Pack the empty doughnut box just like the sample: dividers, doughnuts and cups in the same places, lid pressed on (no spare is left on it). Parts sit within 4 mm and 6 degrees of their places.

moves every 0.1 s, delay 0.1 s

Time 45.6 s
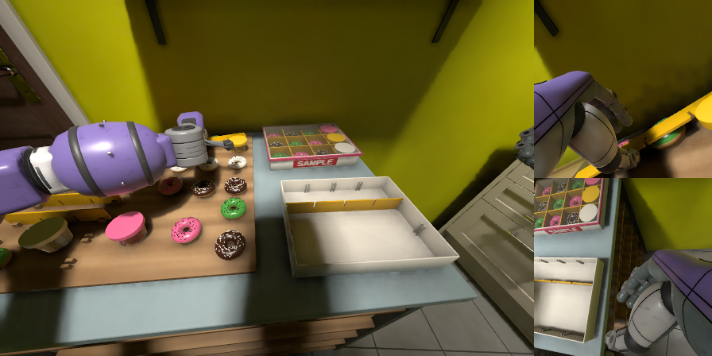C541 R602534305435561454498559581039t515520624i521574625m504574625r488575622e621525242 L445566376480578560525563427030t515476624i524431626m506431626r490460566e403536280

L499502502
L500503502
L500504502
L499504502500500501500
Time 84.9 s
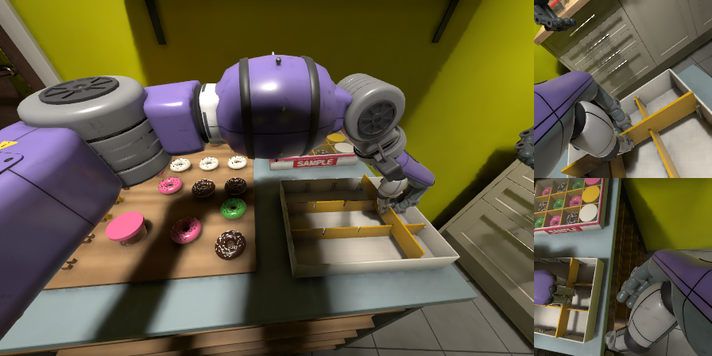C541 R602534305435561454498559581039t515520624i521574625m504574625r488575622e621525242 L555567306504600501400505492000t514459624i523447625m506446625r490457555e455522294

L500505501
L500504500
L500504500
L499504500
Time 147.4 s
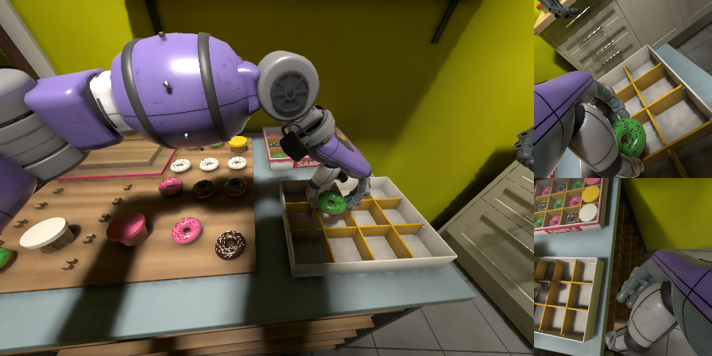C541 R602535305435561454498559581039t515520624i521574625m504574625r488575622e621526243 L529563306499600500400499493050t515486625i523421625m506421625r490458560e433520292

L506505499
L503502499
hold
hold
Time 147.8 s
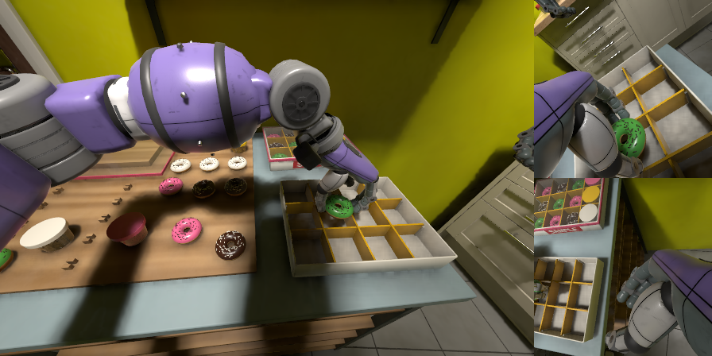C541 R601535305435561454498559581039t515520624i521574625m504574625r488575622e621526243 L531564306500600500400500493050t515486625i523421625m506421625r490458560e434521293

hold
L500501500
L500502500
L500504499
L500505500
L499505500
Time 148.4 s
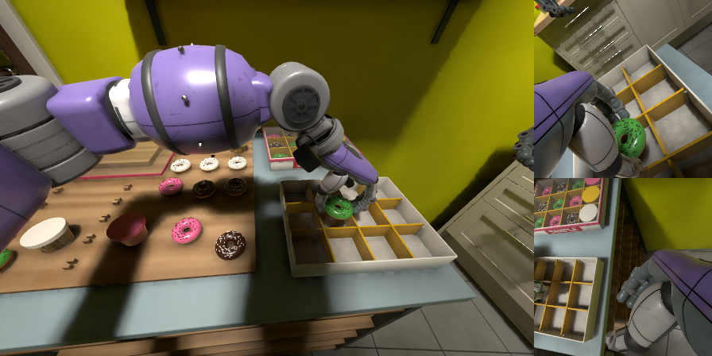C541 R602535305435561454498559581039t515520624i521574625m504574625r488575622e621526243 L531565305500600500400500493050t515486625i523421625m506421625r490458560e434522293

L499505500
L500504500
L500503500
hold
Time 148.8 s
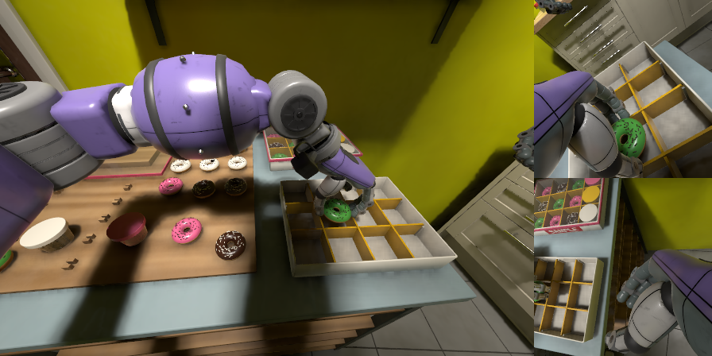C541 R602535305435561454498559581039t515520624i521574625m504574625r488575622e621526243 L531567306500600500400500493050t515486625i523422625m506422625r490458560e434523293

L500500500t501494499i500501500
hold
Lr500500499
Lt500494500m500504500
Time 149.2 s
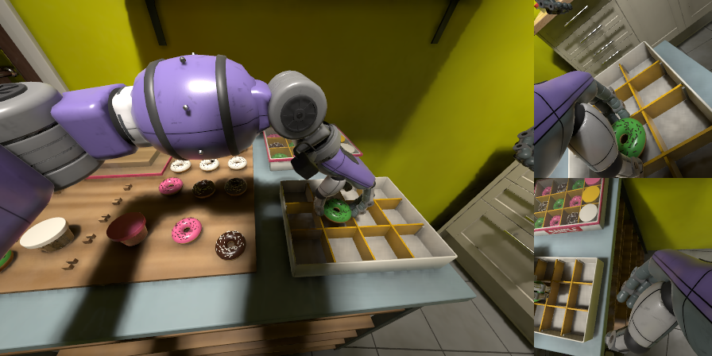C541 R602535305435561454498559581039t515520624i521574625m504574625r488575622e621526243 L531567306500600500400500493050t516486624i523422626m506422625r490458560e434523293

hold
hold
L500500500
L500499500t499496500m500503500
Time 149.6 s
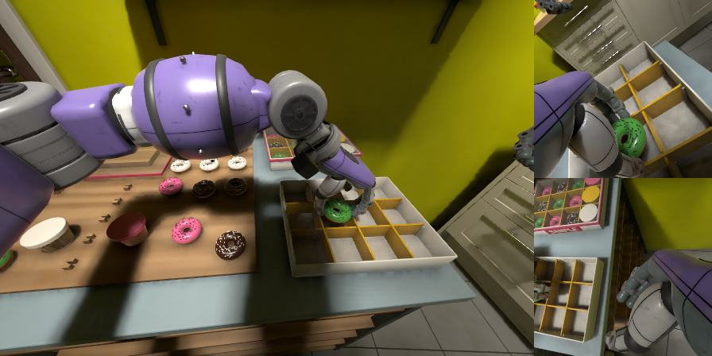C541 R602535305435561454498559581039t515520624i521574625m504574625r488575622e621526243 L531567306500600500400500493050t516486625i523422626m506422626r490458559e434523293

Lt500499500i500501500m500501500
Lt500501500i500499500m500500499
Lt500501500i500498500m500499500
Lt500502500i500497500m500498500
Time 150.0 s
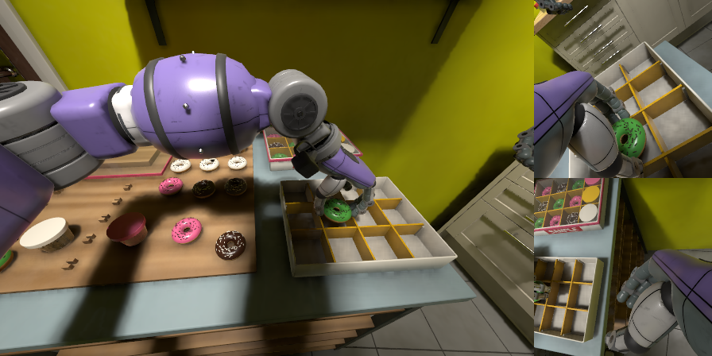C541 R602535305435561454498559581039t515520624i521574625m504574625r488575622e621526243 L531567305500600500400500493052t515487625i523421626m506421625r490458559e434522293

Lt500502500i500497500m500497500
Lt500505500i500494500m500494500r500500501
Lt500505500i500494500m500493500r500501504
Lm500495500r500501505
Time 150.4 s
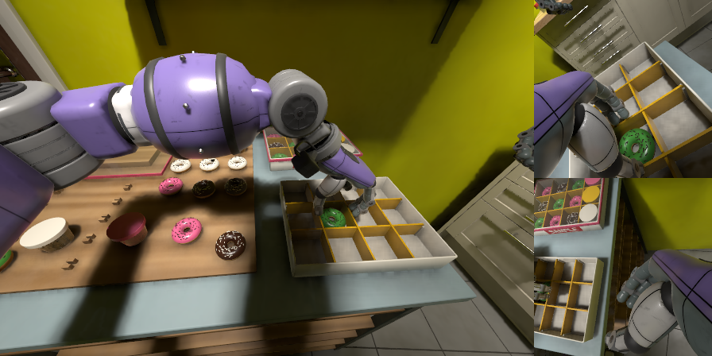C541 R602535305435561454498559581039t515520624i521574625m504574625r488575622e621526243 L531567306500600500400500493060t515491625i523416626m507416626r490459559e434522293

Lr500501505
hold
Lr500500502
hold
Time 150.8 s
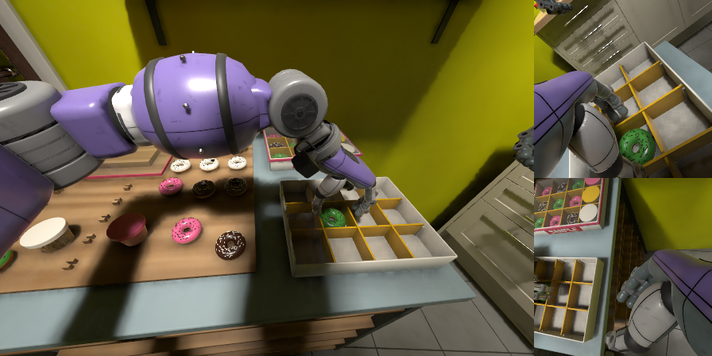C541 R602535305435561454498559581039t515520624i521574625m504574625r488575622e621526243 L531567305500600500400500493066t515493625i523413626m507412626r490460566e434522293

hold
L501498500m500501500
L503497500t500495500i500502500m500503500r500500499
L506497501t500497500i500503500m500504500r500500501
L509498501i500502500m500502500r499500500
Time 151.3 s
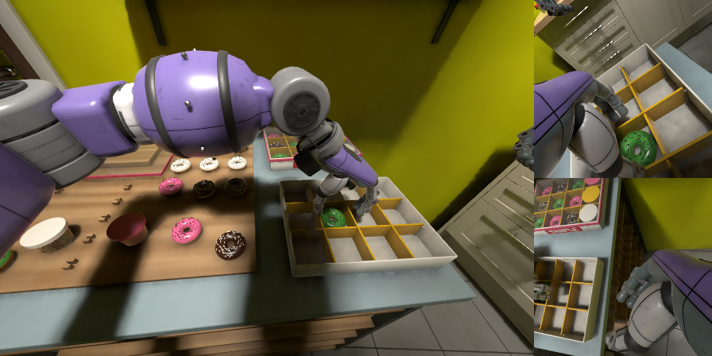C541 R602535305435561454498559581039t515520624i521574625m504574625r488575622e621526243 L532566306500600500400500493061t515491625i523415626m507415626r490460565e435522293

L510499501500501500500i500501500m500502500r500500501
L511500501t500499500
L511501502t500495500i500503500m500504500r500500498
L510502502t500497500i500504500r500501500
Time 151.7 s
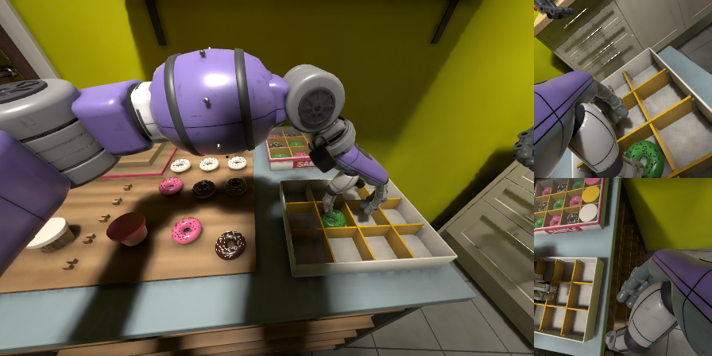C541 R602535305435561454498559581039t515520624i521574625m504574625r488575622e621526243 L537566306500600500400500494058t515489625i523416626m506417626r490460566e440522294

L508505501i500502500r500501500
L505507501t500494499i500503500m500504499r500499498
L502507501t500499500i500501500m500501500r500499500
L501505501m500499500r500500501
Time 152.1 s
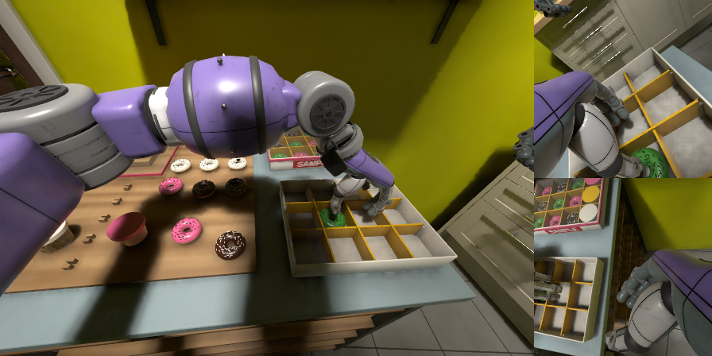C541 R602535305435561454498559581039t515520624i521574625m504574625r488575622e621526243 L539568307500600500400500494049t515484624i523420626m506421625r490459564e442524294

L500503500
Lm500499500
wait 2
L500501500
L500503501
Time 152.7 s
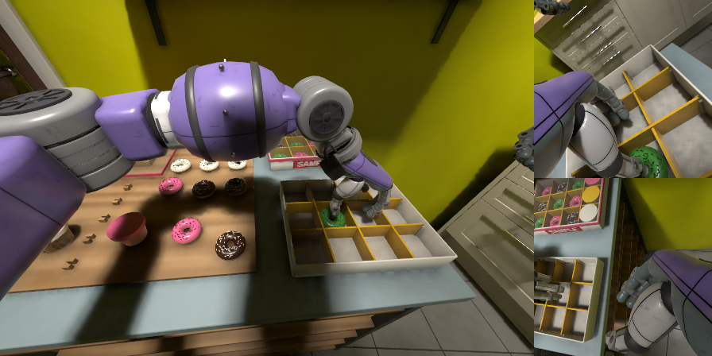C541 R602535305435561454498559581039t515520624i521574625m504574625r488575622e621526243 L539569307500600500400500494052t515486625i523420626m507420625r490460566e442524294

L500504501
L499505501
L500505500
L500504500
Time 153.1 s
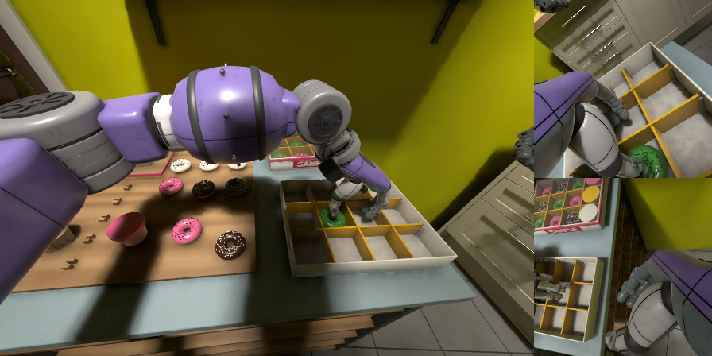C541 R602535305435561454498559581039t515520624i521574625m504574625r488575622e621526243 L539571307500600500400500494052t515486625i523420626m507420625r490460566e442525294

L500503500
L500503500
L500503500
L500503500
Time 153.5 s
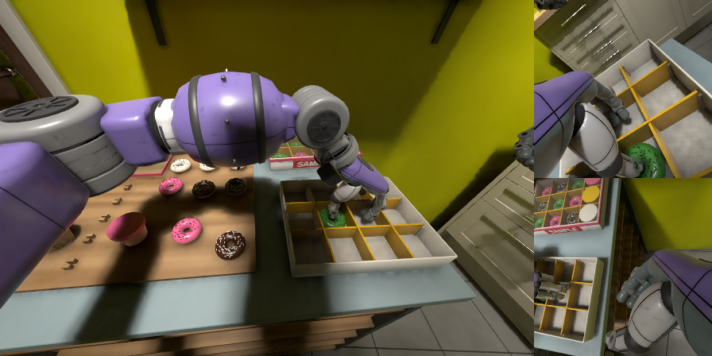C541 R602535305435561454498559581039t515520624i521574625m504574625r488575622e621526243 L539572307500600500400500494052t515486625i523420626m507420625r490460566e442526294

hold
hold
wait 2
L500500499t500501499
L500500498
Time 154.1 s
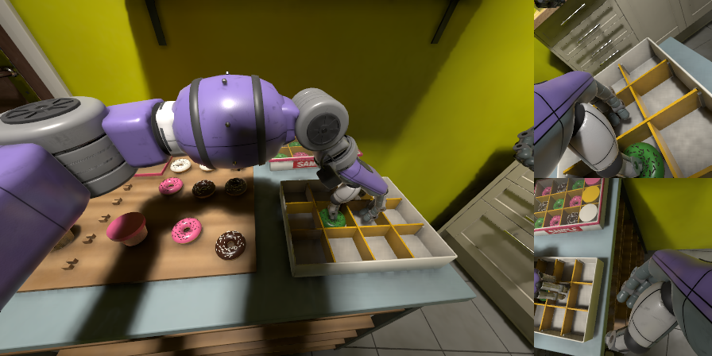C541 R602535305435561454498559581039t515520624i521574625m504574625r488575622e621526243 L539573307500600500400500494052t515486625i523420626m507420625r490460566e442526294

L500500498
L500500498
L500500498
Lt500500501
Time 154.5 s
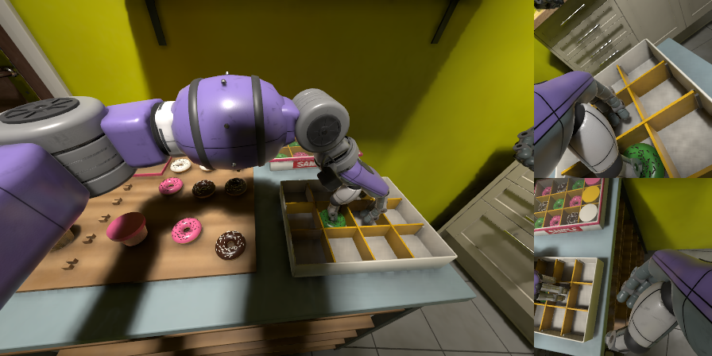C541 R602535305435561454498559581039t515520624i521574625m504574625r488575622e621526243 L539573306500600500400500494053t515487624i523420626m507420625r490460566e442526294

hold
hold
L500496500e500495500
L501491499
L500482500
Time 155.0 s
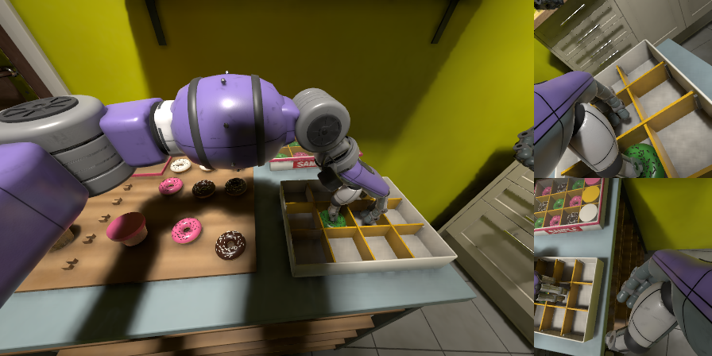C541 R602535305435561454498559581039t515520624i521574625m504574625r488575622e621526243 L539571306500600500400500494053t515487625i523420626m507420625r490460566e442524294

L497476499499501500500t500501500i500499500m500499500
L488477498
L477482495500500500500t500502500i500498500m500498500e479489496
L469490492
